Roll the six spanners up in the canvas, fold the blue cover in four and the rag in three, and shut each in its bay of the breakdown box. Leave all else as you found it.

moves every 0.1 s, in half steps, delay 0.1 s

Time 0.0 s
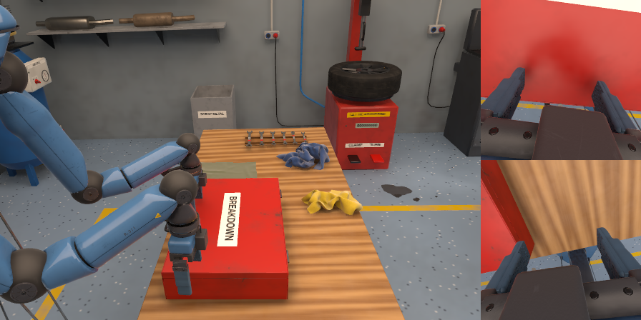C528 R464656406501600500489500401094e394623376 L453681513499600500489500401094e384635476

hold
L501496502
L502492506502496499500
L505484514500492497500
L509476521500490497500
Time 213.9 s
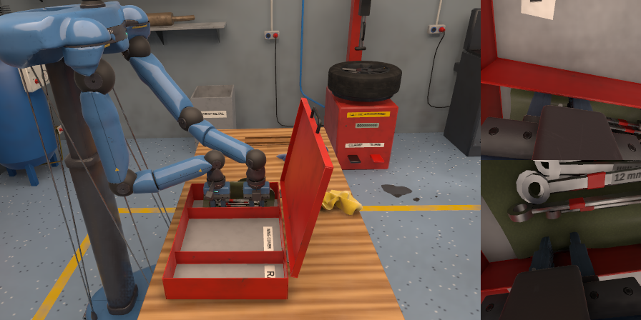C528 R471708539500600501600500498026e394657519 L507709537500600500400500502026e447627584

hold
hold
hold
hold
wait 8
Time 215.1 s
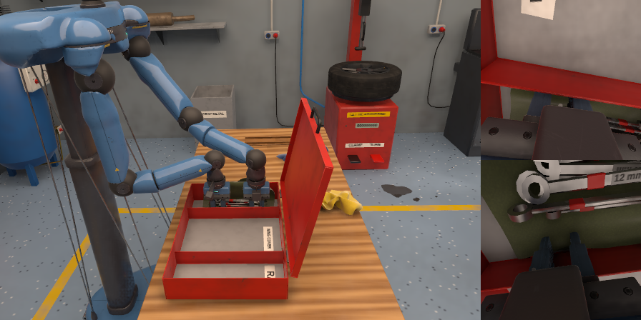C528 R471708539500600501600500498026e394657519 L507709537500600500400500502026e447627584

hold
hold
hold
hold
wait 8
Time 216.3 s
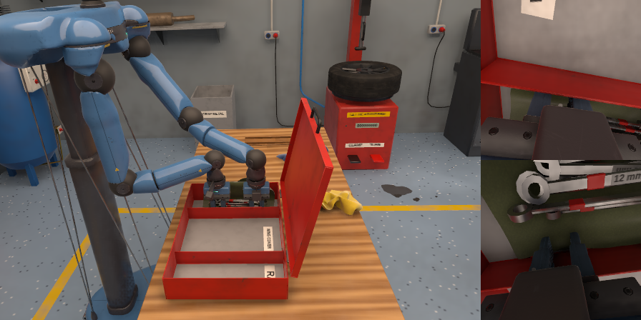C528 R471708539500600501600500498026e394657519 L507709537500600500400500502026e447627584

hold
hold
hold
hold
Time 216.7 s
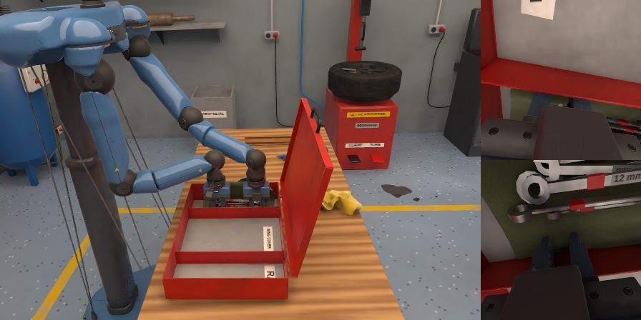C528 R471708539500600501600500498026e394657519 L507709537500600500400500502026e447627584

hold
hold
hold
hold
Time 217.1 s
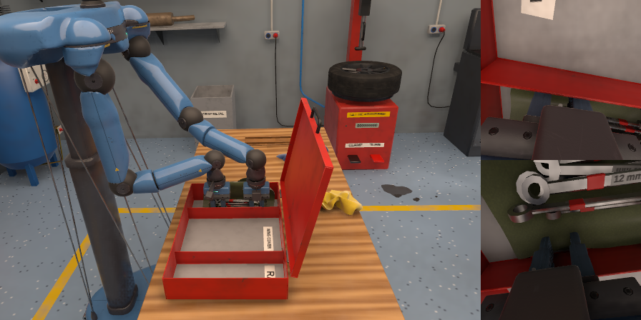C528 R471708539500600501600500498026e394657519 L507709537500600500400500502026e447627584

hold
hold
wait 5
R500502500501500502493 L500504500501500502494
hold
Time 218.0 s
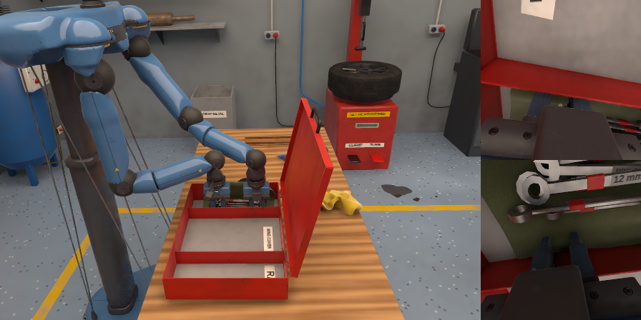C528 R471708539500600501600500498026e394657519 L507709537500600501400500502026e447627584

hold
hold
L498504501500500500497
hold
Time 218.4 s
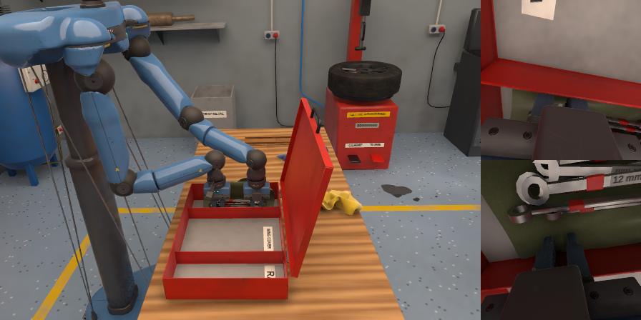C528 R471708539500600501600500498019e394657519 L507709537499600501400499502020e447626584

R499502498500500500494 L498504501500500500496
hold
R499502498500500500497 L501504502
hold
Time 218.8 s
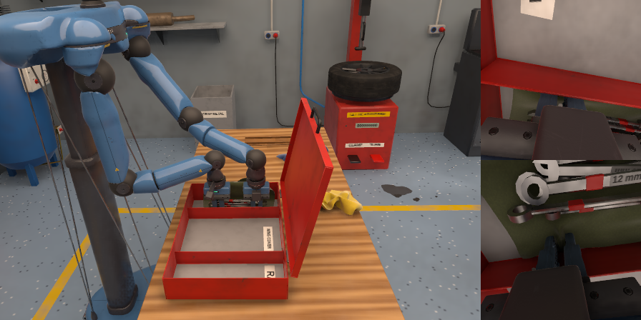C528 R471708539500600501600500498011e394657519 L507709537500600501400500502014e447627584

R498502501500500500497 L501504502502500499495
hold
R499502498501500502497 L500504500500500500497
hold
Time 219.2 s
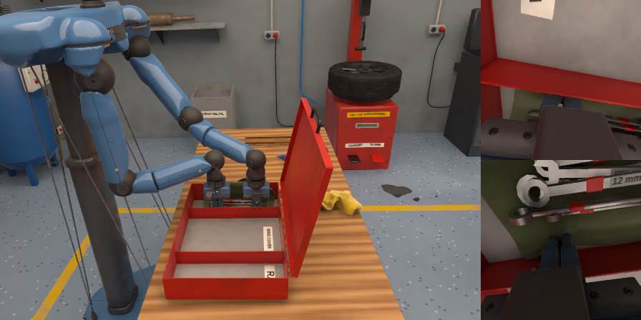C528 R471708539501600501600499497007e393657519 L507709537500600501400500502008e447627584

R497502500500500503497 L504504502500500500497
hold
hold
hold
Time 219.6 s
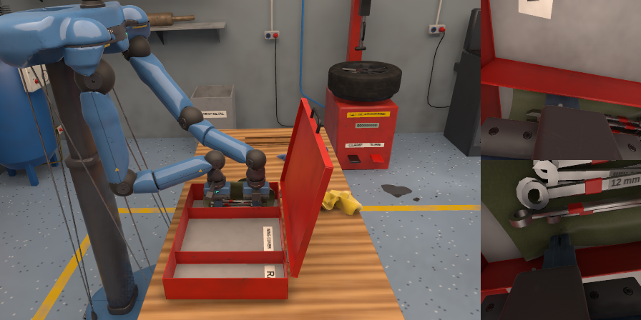C528 R471708539500600502600500497002e394657519 L506709537499600501400499503002e447627584

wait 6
R497496500 L506498501
R497490502500500500500 L507490502499500498500
R497484502499500498500 L506484505496500498500
R497480502497500500500 L505478506
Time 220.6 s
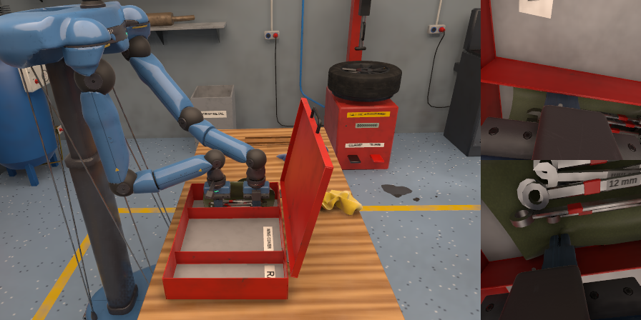C528 R471707539501600502600499497002e394657519 L506708537499600501400499503002e447628584

R496476505496500498500 L505472509493500498500
R496474508496500495500 L506468511492500499500
R496472511498500494500 L504468512489500499500
R495472514497500492500 L504470515489498499500
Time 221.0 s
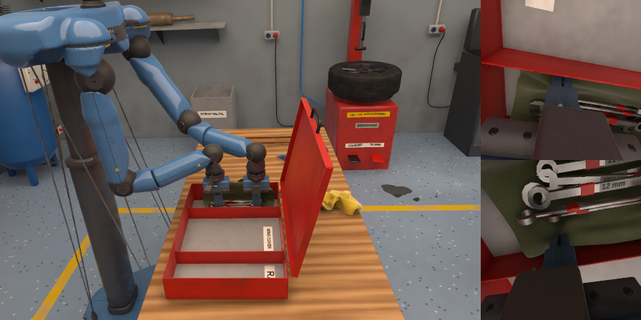C528 R472702540504600499600496498002e393657519 L507703539499600496400499503002e444632589

R497476515494500492500 L505474516486498498500
R499478518494500489500 L508478519484500499500
R499482521494500489500 L507480522482500499500
R497488525494500489500 L504482525482500499500
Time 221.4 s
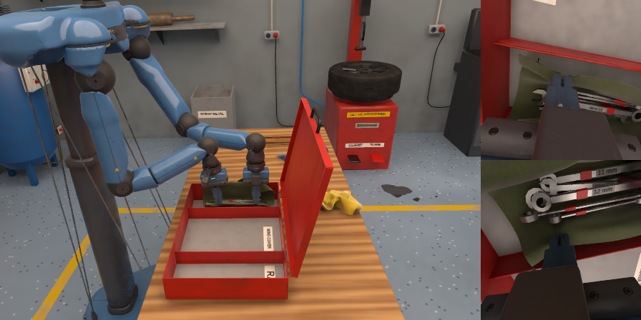C528 R472696544513599495599487498002e391657519 L507697543498599484400499503002e440639597

R498494527494498492500 L504488528482500499500
R498500527494498495500 L504496528482498499500
R499506528494500499500 L505502529482498499500
R501510527496500501500 L505504529484500499500
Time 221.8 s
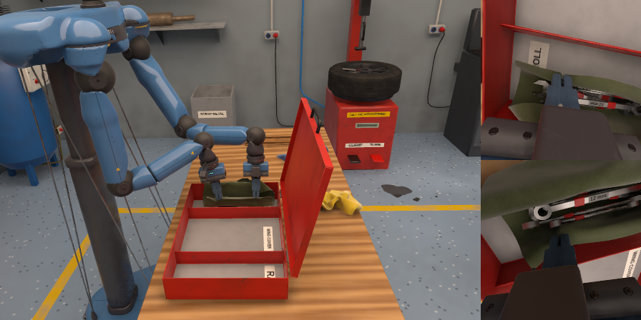C528 R472696549519598491598481500002e392657519 L507696548498596472400499503002e437642602

R501510524496500501500 L504508525487500500500
R500508520 L502510519489500499500
R499506516498502501500 L503508513492500499500
R499506511 L503504510
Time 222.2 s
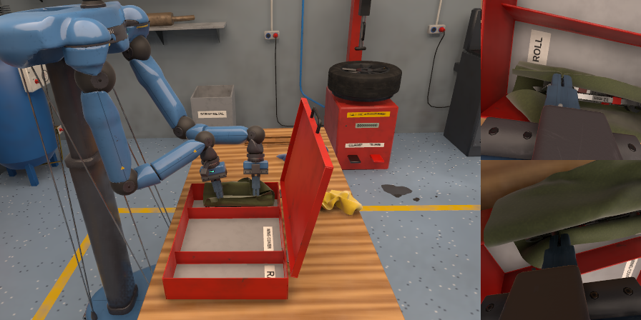C528 R472698554519597488598481501002e394657521 L507698553498593462400499503002e435645608

R498504507500500500500 L501502507499500498500
L502500503499498498500
hold
L501498502
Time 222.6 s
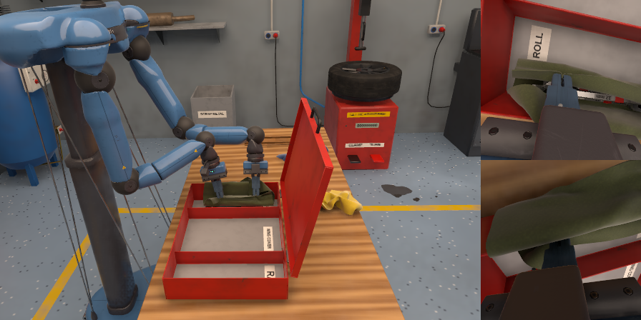C528 R472699556519597487598481500002e395657521 L507699555498592460400499503002e434646609

hold
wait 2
R498498501500500500514
hold
hold
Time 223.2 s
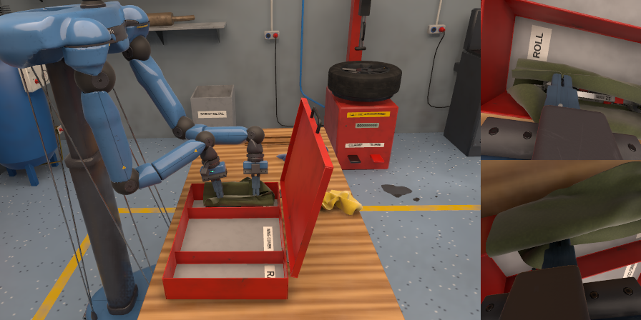C528 R472699556519597487598481500002e395657521 L507699555498592460400499502002e434646609

hold
R500500500
hold
R501498504
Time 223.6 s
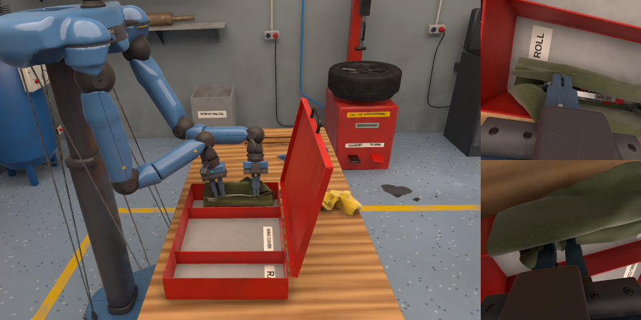C528 R472699556519597487598481500016e395657521 L507698555498592460400499502002e434646609

R500492513
R500484513
R501474504504500499500
R499472496508500501509
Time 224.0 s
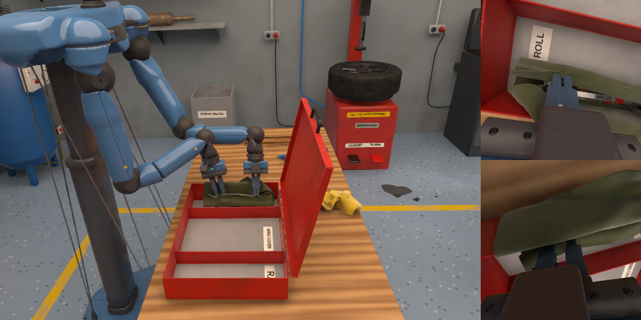C528 R472696558519597488598481500016e396657522 L507698555498592460400499502002e434646609

R496478485511500501500
R496484472512500499529
R495492464512500499500
R494496459510500500540
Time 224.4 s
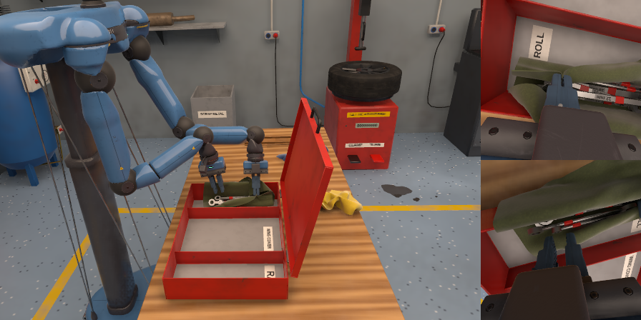C528 R471692554519598496598481499016e394657520 L507698555498592460400499502002e434646609

R494500454507500499540
R496502455503500500540
R496502465500500500540
R496502472500500500540
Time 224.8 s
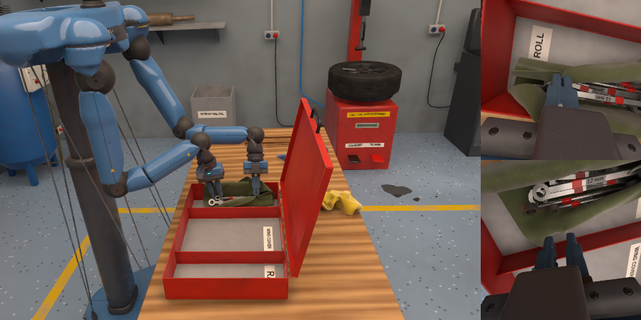C528 R470692544519598501598481498024e388657517 L507698555498592460400499502002e434646609

R497504480500500500540
R497502487500500500529
hold
hold
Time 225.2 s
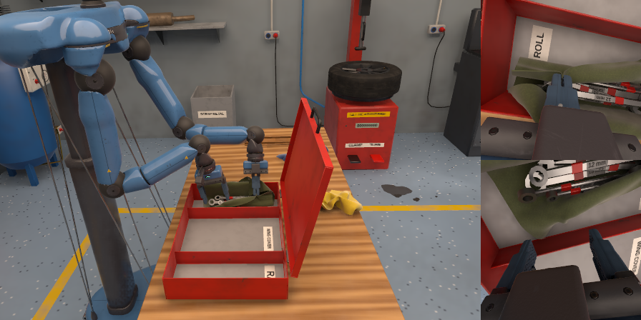C528 R470692540519598501598481498075e385657517 L507698555498592460400499502002e434646609

hold
hold
hold
R501504504498496501491
R503506510498490504476
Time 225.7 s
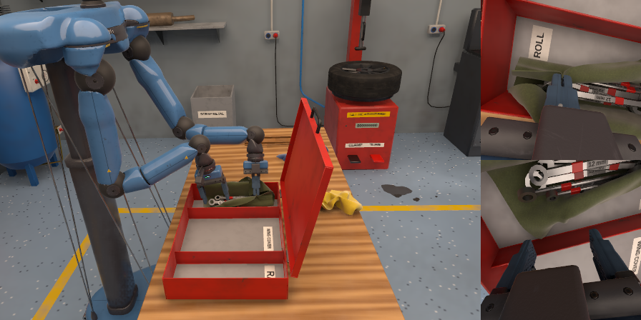C528 R470692540518598501598482498075e385657517 L507698555498592460400499502002e434646609

R505508514501488507500
R507512515499486508466
R505516514497482510500
R503520513499480511500
